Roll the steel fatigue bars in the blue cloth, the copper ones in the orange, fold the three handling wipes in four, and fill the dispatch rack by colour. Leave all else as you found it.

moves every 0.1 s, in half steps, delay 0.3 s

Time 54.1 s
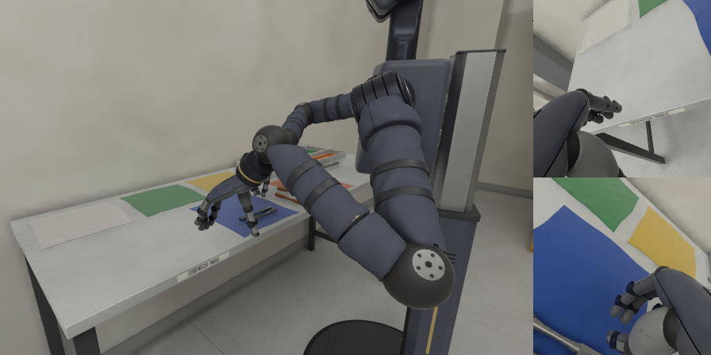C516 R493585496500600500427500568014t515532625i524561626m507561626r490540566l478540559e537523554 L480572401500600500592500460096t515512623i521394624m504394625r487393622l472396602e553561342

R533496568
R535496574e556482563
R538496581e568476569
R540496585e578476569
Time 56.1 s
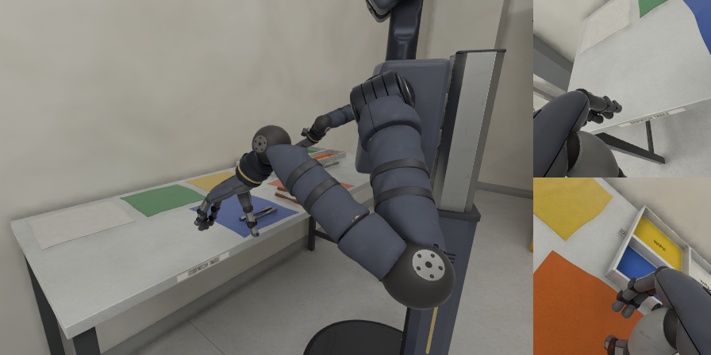C516 R537582579500600500427500568028t515526625i524568626m507569626r490540566l478540559e627508585 L480572401500600500592500460096t515512623i521394624m504394625r487393622l472396602e553561342

R564504587500502500500e555500467
R567504587e544498472
R564504587e535494477
R565506584e526494481
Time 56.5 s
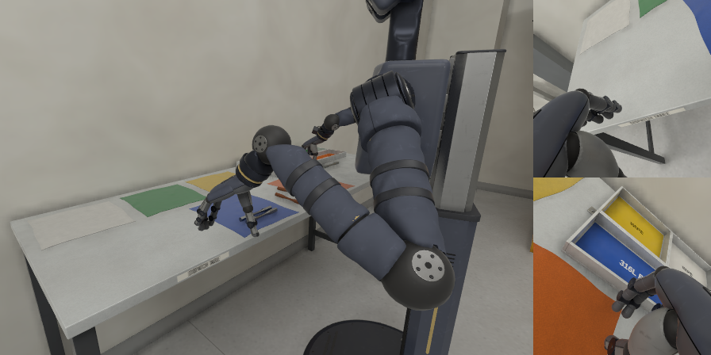C516 R551583598500600500427500569028t515526625i524568626m507569626r490540566l478540559e643507578 L480572401500600500592500460096t515512623i521394624m504394625r487393622l472396602e553561342

R563504582e518496484
R563502578
R559504573502502499500
R554508570
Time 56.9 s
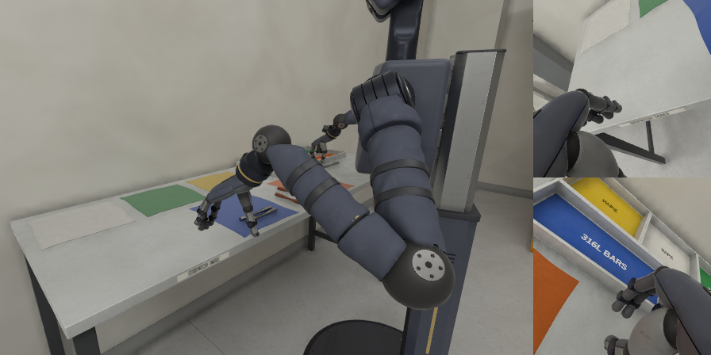C516 R565584617500600499428500569028t515526625i524568626m507569626r490540566l478540559e651506573 L480572401500600500592500460096t515512623i521394624m504394625r487393622l472396602e553561342

R546508563
R542508556
R537506550
R531506542
